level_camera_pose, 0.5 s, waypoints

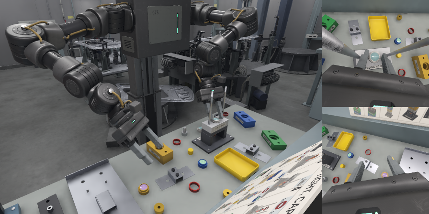R -29 371 446, 65 71 -27, -38 0 -92, 66. L 223 403 705, 19 79 -59, -95 0 -30, 37. Base. Camera 528, -1 45 89, 100 2 0
R493593362565571473462500408066 L556601426519579441405500470037 B500500500

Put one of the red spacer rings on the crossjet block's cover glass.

R510609362550580467444500417056 L556591441520578441405500469037
